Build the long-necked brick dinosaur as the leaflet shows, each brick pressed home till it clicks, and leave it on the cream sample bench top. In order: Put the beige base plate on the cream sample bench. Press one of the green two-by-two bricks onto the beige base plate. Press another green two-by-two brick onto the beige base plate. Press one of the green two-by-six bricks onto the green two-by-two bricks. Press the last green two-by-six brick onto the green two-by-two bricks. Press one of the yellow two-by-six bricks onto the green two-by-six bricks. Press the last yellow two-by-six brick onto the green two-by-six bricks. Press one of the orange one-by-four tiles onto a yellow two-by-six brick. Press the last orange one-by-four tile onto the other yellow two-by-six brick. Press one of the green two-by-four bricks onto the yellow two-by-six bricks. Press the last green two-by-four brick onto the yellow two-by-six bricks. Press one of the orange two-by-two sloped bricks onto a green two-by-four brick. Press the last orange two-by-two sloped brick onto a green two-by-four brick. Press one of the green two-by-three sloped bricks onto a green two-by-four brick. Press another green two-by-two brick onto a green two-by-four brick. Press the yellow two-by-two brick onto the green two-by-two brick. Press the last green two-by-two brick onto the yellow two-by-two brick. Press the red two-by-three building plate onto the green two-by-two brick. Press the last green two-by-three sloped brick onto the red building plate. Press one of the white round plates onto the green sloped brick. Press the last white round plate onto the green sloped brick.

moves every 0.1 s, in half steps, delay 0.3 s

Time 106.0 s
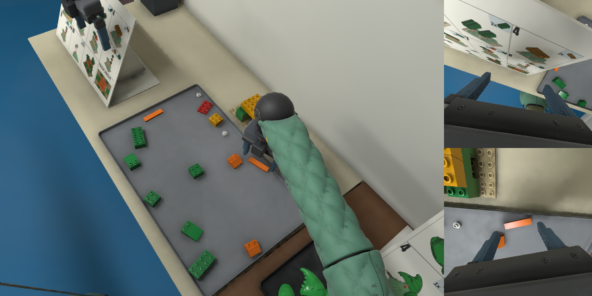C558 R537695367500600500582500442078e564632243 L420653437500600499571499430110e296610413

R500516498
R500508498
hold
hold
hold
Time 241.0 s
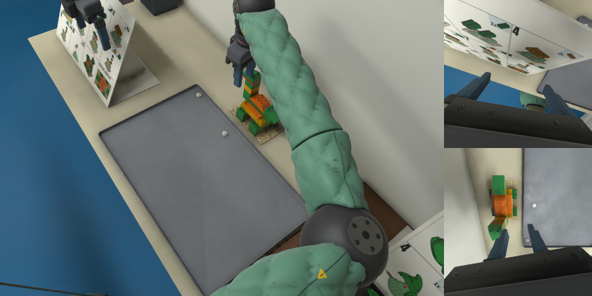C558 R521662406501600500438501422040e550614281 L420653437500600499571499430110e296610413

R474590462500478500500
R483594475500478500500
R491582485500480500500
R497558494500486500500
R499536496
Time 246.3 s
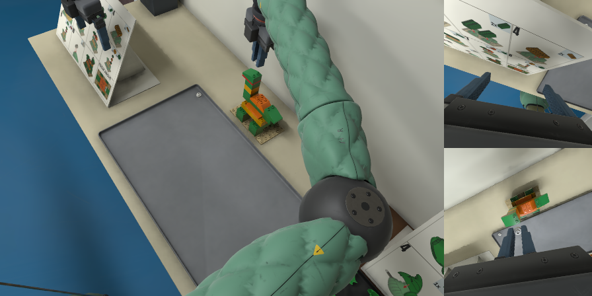C558 R532649416500600500546500411015e546601289 L420653437500600499571499430110e296610413

R499516496
R499504496
hold
hold
hold
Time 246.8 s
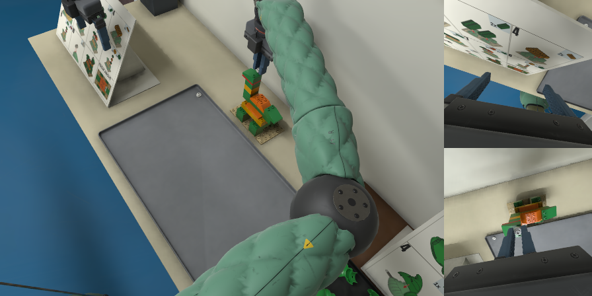C558 R534659419500600500559500419015e544605291 L420653437500600499571499430110e296610413

hold
hold
R499496496
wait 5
R499500496
R499502496
R499504496
R499502496
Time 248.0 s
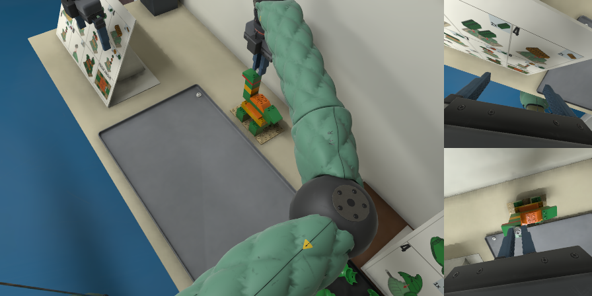C558 R534659419501600500558499419015e544605291 L420653437500600499571499430110e296610413

R499502496
R501502496
R501504496500498502500
R499506496
R500506498500500500500
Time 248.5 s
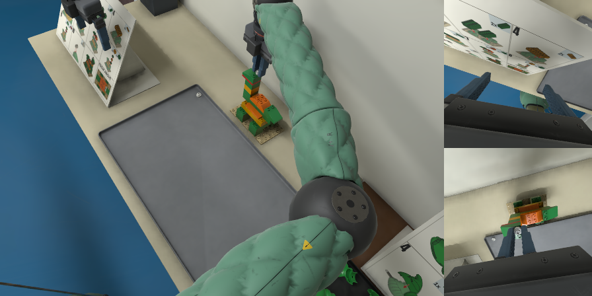C558 R534661419501600500558499419015e544606291 L420653437500600499571499430110e296610413

hold
hold
R501500496
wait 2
R499500496500500500514
R500500498500500500513
hold
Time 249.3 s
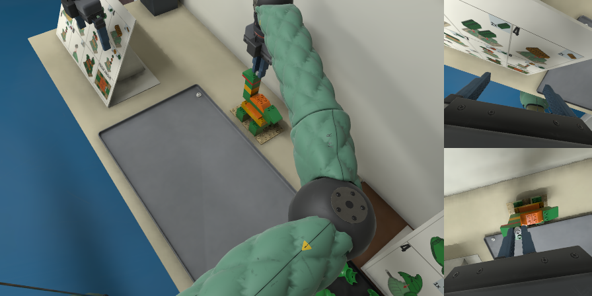C558 R534661419500600500559500419015e544607291 L420653437500600499571499430110e296610413

hold
hold
hold
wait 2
R499472496
R497446496
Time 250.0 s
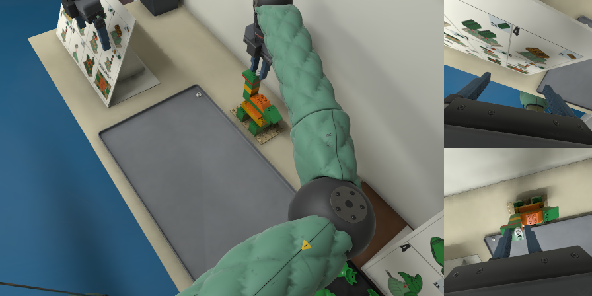C558 R534662419500600500559500419028e544607291 L420653437500600499571499430110e296610413

R490418500
R474418505
R450466514
R432534519
R425576521500498500500
R425582523
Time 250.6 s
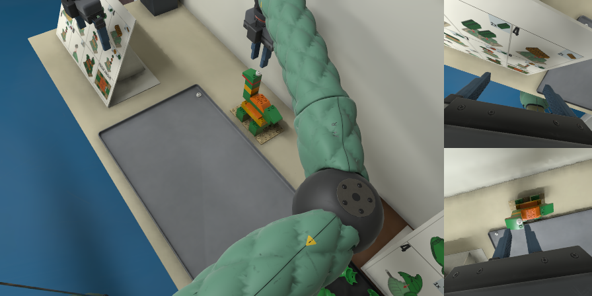C558 R531647420500600500559500419028e543599293 L420652437500600499571499430110e296610413

R425582521
R424582519e446558547
R422582519e442558548
R427580520e440556546
R425580521
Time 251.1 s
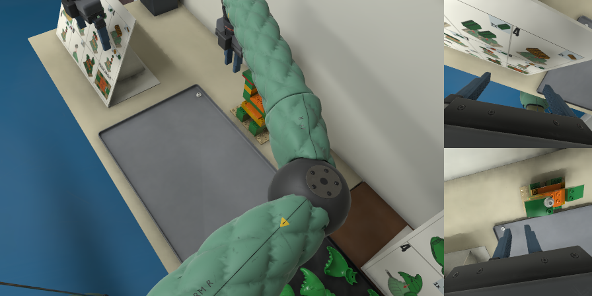C558 R514664425500600499560499420028e537608299 L420653437500600499571499430110e296610413

R430580518
R451566512
R473554505
R494532501
R498516498
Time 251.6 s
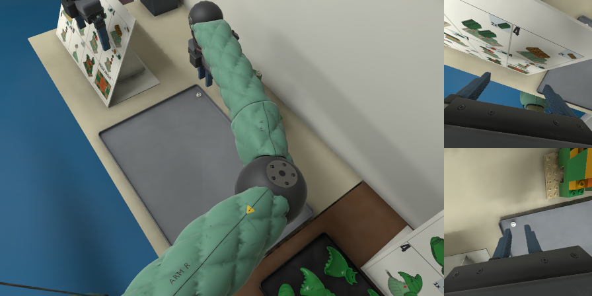C558 R495686431500600499560499420028e526620307 L420653437500600499571499430110e296610413

R499504496500498500500
hold
hold
R500496498
R500496498500500500505
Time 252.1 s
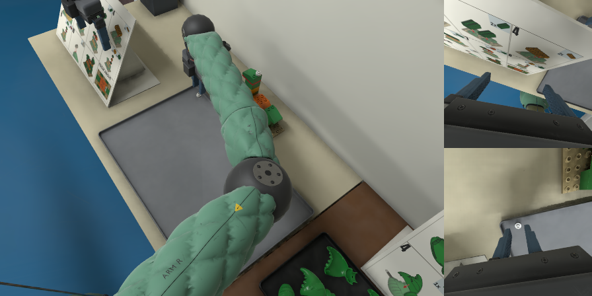C558 R492695432500600500560500420028e522625309 L420653437500600499571499430110e296610413

hold
hold
hold
R501496496502500500505
R501496496502500500505
hold
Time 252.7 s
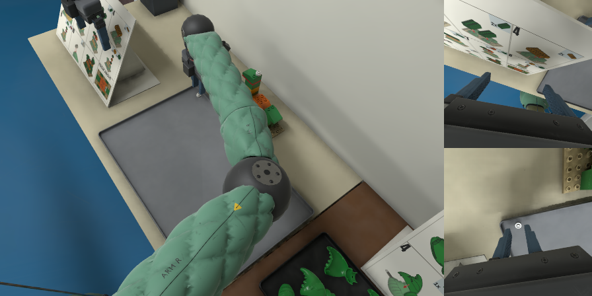C558 R491695432500600499560499420028e522625309 L420653437500600499571499430110e296610413

R498496498500500500497
hold
hold
hold
R499512496
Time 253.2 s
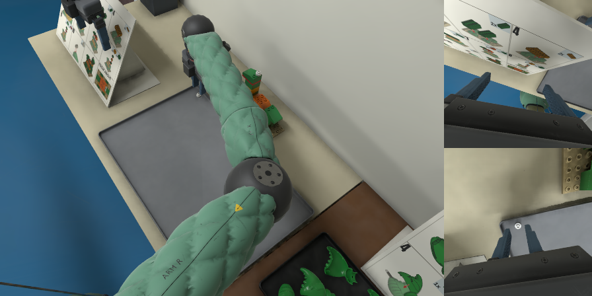C558 R491695432500600500560500420030e522625309 L420653437500600499571499430110e296610413

R499526496
R497532494
R499522496
R499516496
R500508498
hold
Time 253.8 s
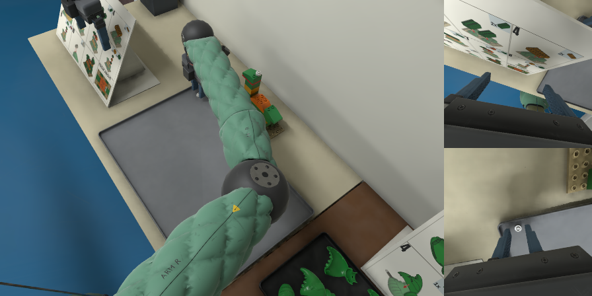C558 R491699432500600500560500420030e521627309 L420653437500600499571499430110e296610413

hold
hold
R501496496500500500470
hold
hold
hold
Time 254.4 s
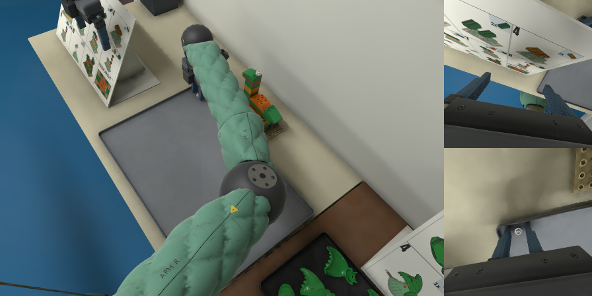C558 R491702432500600500560500420030e521628309 L420653437500600499571499430110e296610413

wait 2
R499474496
R503448495
R518424490
R533412483
R550412476
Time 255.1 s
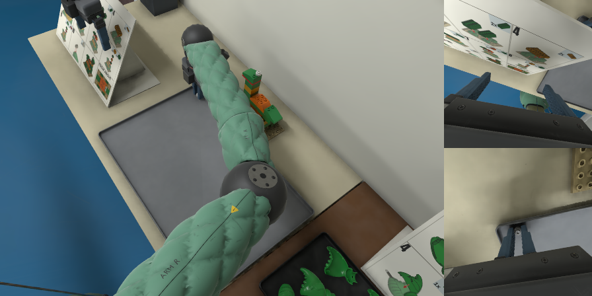C558 R491701432500600500560499420014e521627309 L420653437500600499571499430110e296610413

R560418472
R565424469
R565420469500502500500
R565420469e524474479
R563420469
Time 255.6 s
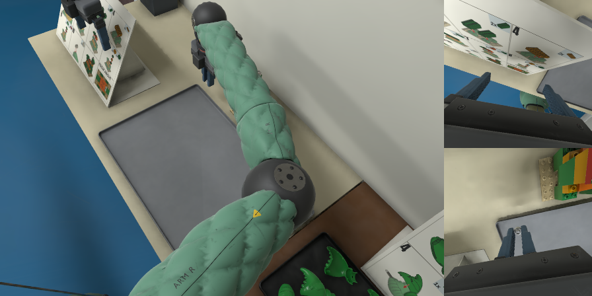C558 R501681428500600500560500420014e530617304 L420653437500600499571499430110e296610413

R563420469
R564424471
R568436471
R566460471
R547498479
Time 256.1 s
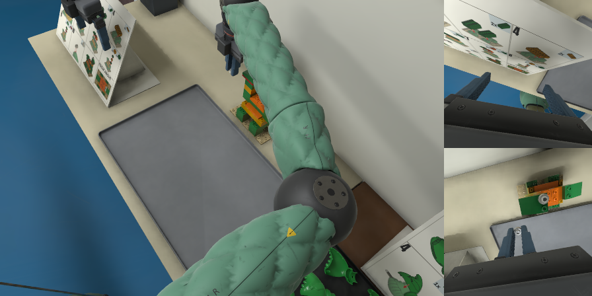C558 R517662421500600500559500420014e541608295 L420653437500600499571499430110e296610413

R520528488500502500500
R503534495
R499520496500500500500
R499506496
hold
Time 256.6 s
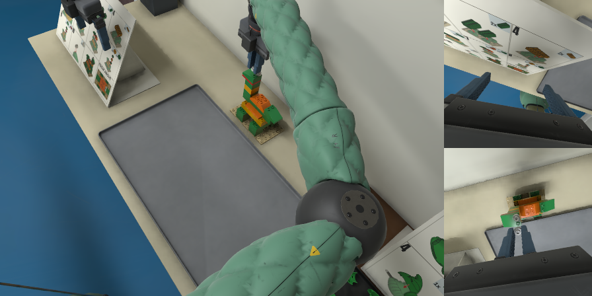C558 R530656416500600500559500419014e546605289 L420652437500600499571499430110e296610413

hold
hold
hold
hold
hold
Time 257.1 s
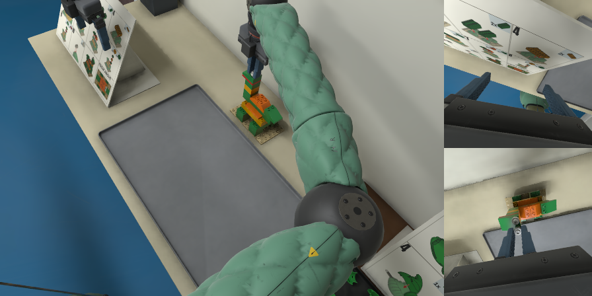C558 R530659416500600500559500419014e546606288 L420653437500600499571499430110e296610413

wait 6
R500498498
R500500498
R500502498
R502502498
R502500500
R502498500
R502498498
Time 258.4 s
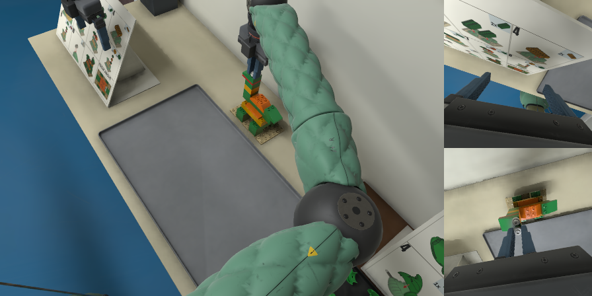C558 R530660416500600500559500419014e546606289 L420653437500600499571499430110e296610413

hold
R499500496
R500502498
R500504498
R499506496
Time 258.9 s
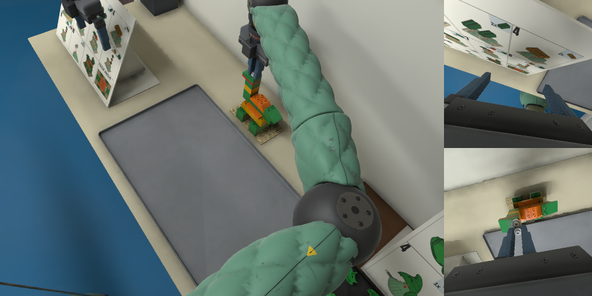C558 R531661416500600500559500419014e546607289 L420653437500600499571499430110e296610413

hold
hold
hold
hold
hold
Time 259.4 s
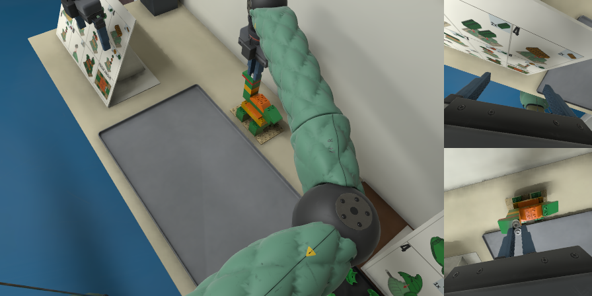C558 R531662416500600500559500419014e546607289 L420653437500600499571499430110e296610413

R499498496500500500515
R499498496500500500513
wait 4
R500484498
R504474497
R518476488
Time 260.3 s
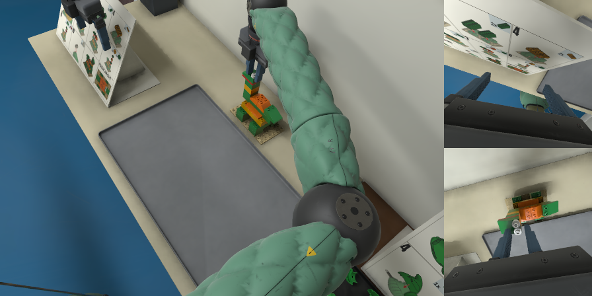C558 R531662416500600500559500419027e546607289 L420653437500600499571499430110e296610413

R530488478
R527500481
R511508492
R500510498
R498508498
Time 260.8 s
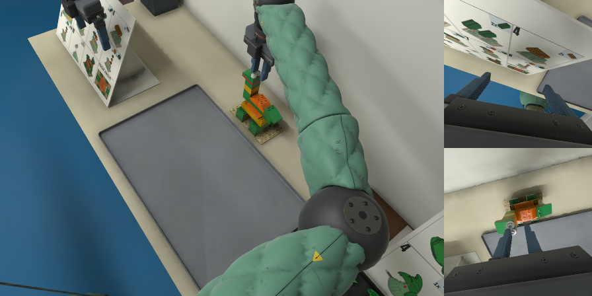C558 R535658414500600500559500419027e547606287 L420653437500600499571499430110e296610413

hold
hold
R500500498
R499492496
R497490496
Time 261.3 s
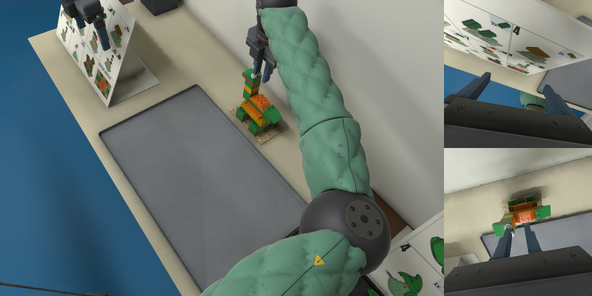C558 R535659414500600500559500419027e548606286 L420652437500600499571499430110e296610413

hold
hold
hold
R501472496500500500540
R500450492500500500540
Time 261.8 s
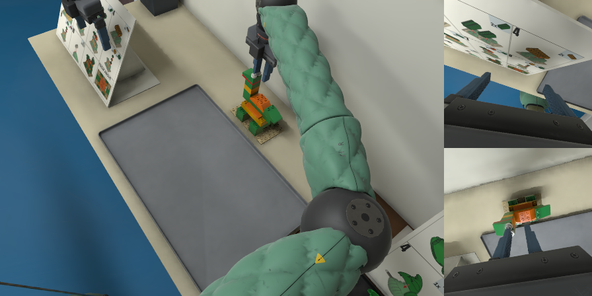C558 R535659414500600500559500419027e548606286 L420653437500600499571499430110e296610413

R501432471500500500540
R502434447500500500540
R506446426500500500540
R508464413500500502528
R509472409
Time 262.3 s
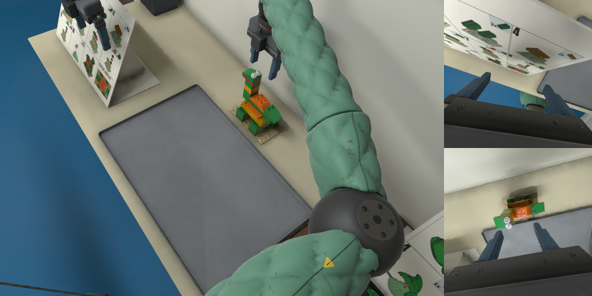C558 R535649410500600499559499419075e549602284 L420653437500600499571499430110e296610413

R507474409
R505472409
R505472411
R505474422
R502480436
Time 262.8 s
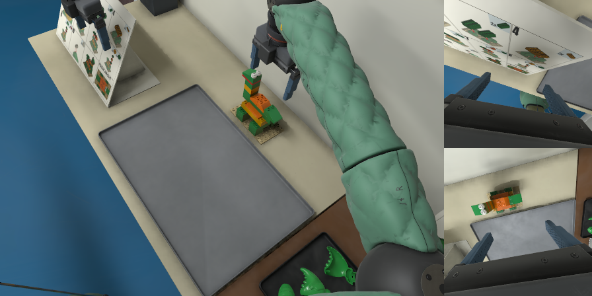C558 R537641389500600500559500419110e561599266 L420653437500600499571499430110e296610413

R501488461
hold
hold
hold
hold
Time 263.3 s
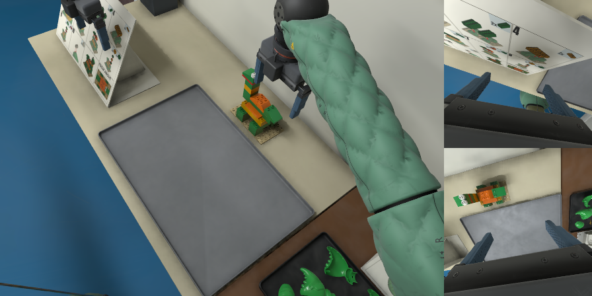C558 R538636374500600500559500419110e567597251 L420652437500600499571499430110e296610413

hold
hold
hold
hold
hold
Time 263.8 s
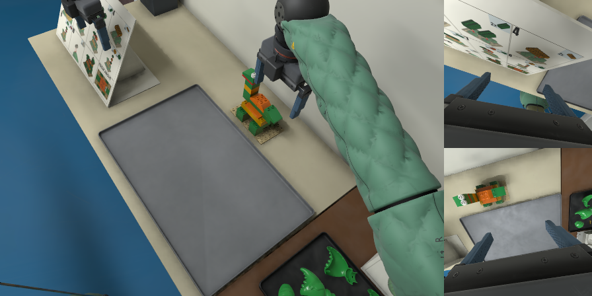C558 R538636374500600500559500419110e567597251 L420653437500600499571499430110e296610413

hold
hold
hold
hold
hold
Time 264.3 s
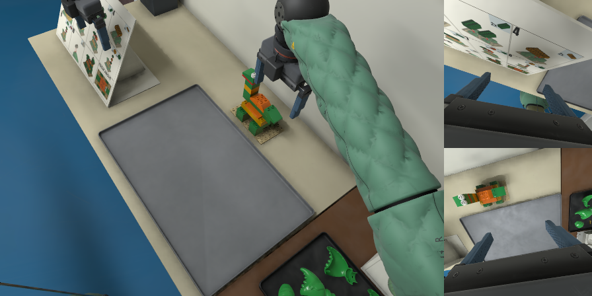C558 R538636374500600500559500419110e567597251 L420653437500600499571499430110e296610413

hold
hold
hold
hold
hold
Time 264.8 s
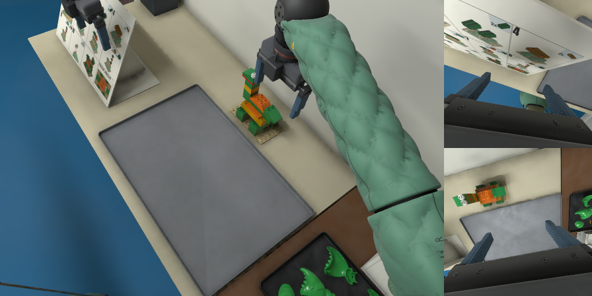C558 R538636374500600500559500419110e567597251 L420653437500600499571499430110e296610413

done
